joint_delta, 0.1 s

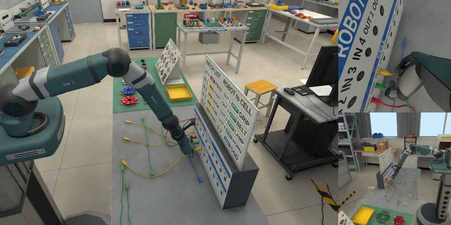R joints 0 68 85 1 121, 714 19 100, 63 51 -58, -11 -68 -72, 15, tips 17 26 107, 17 68 108, 7 44 74. Torso joints 822. Base. Camera 354 -718 889, 24 78 -58, 96 -29 1

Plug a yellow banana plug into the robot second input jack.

R485414632448405499t500501500i500500500m500500500 B500500500
